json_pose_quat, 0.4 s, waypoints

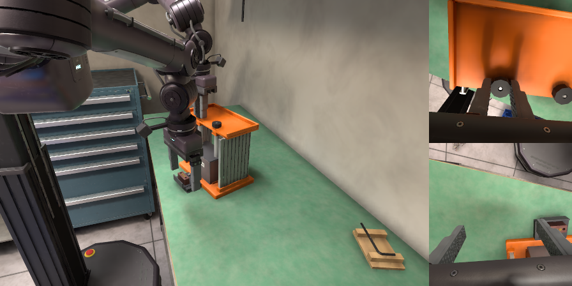R 391 -234 953, 0 0 -100, -43 90 0, 100. L 459 -21 1035, 0 0 -100, 47 -88 0, 25. Base. Camera 373 -787 1329, 15 87 -46, 99 -17 0
{"right": {"position": [0.391, -0.234, 0.953], "rotation": [0.002, -0.219, 0.976, -0.001], "gripper": 0.100}, "left": {"position": [0.459, -0.021, 1.035], "rotation": [0.001, -0.970, -0.242, 0.000], "gripper": 0.025}, "base": [0.000, 0.000, 0.000]}

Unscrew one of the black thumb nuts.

{"right": {"rotation": [0.002, -0.219, 0.976, -0.002]}, "left": {"position": [0.459, -0.020, 1.034], "rotation": [0.001, -0.769, -0.639, 0.000], "gripper": 0.021}}
